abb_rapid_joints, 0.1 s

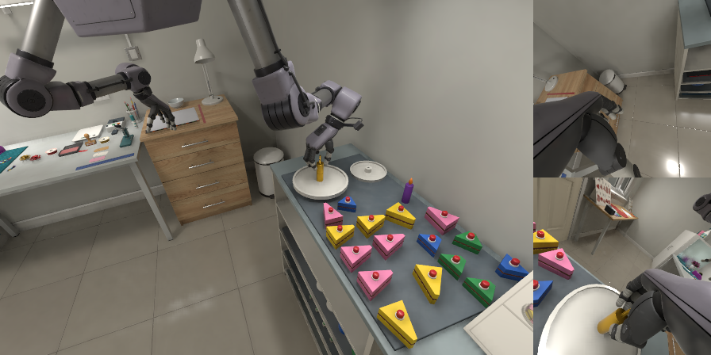R joints -2 16 85 41 -112 -136, 273 -328 105, 0 1 -100, -75 66 0, 28, tips 15 25 125, 22 68 125, 5 68 125, -11 40 66, -27 38 59. L joints -46 13 135 6 -72 6, 167 305 212, -33 4 -94, -94 5 34, 96, tips 15 12 123, 26 -105 124, 5 -106 125, -16 -106 122, -40 -102 103. Torso joints 718. Base. Camera -447 -565 604, 68 44 -58, 47 -88 -11
T_ROB_R: MoveAbsJ [-1.5,15.5,85.2,40.7,-111.8,-136.1], vmax, fine, tool0;
T_ROB_R: g_MoveTo 28.3;
T_ROB_R: Set_thumb [15.0,24.9,124.5];
T_ROB_R: Set_index [22.4,68.5,125.3];
T_ROB_R: Set_middle [5.0,68.1,125.3];
T_ROB_R: Set_ring [-11.3,39.8,65.8];
T_ROB_R: Set_little [-27.1,37.7,59.1];
T_ROB_L: MoveAbsJ [-45.9,12.6,135.3,5.7,-71.6,5.8], vmax, fine, tool0;
T_ROB_L: g_MoveTo 96.0;
T_ROB_L: Set_thumb [15.0,12.0,123.1];
T_ROB_L: Set_index [25.9,-105.4,124.4];
T_ROB_L: Set_middle [5.0,-106.2,125.3];
T_ROB_L: Set_ring [-16.1,-106.3,121.7];
T_ROB_L: Set_little [-39.7,-102.0,103.2];
Set_torso [717.9];
Set_base [0.0,0.0,0.0];

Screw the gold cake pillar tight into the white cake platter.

T_ROB_R: MoveAbsJ [-1.5,15.5,85.2,40.6,-111.8,-136.1], vmax, fine, tool0;
T_ROB_R: g_MoveTo 22.3;
T_ROB_R: Set_thumb [15.0,29.9,124.5];
T_ROB_R: Set_index [22.4,64.5,125.3];
T_ROB_R: Set_middle [5.0,64.1,125.3];
T_ROB_R: Set_ring [-11.5,39.8,65.8];
T_ROB_R: Set_little [-27.4,37.8,59.2];
Set_base [0.0,0.1,0.0];
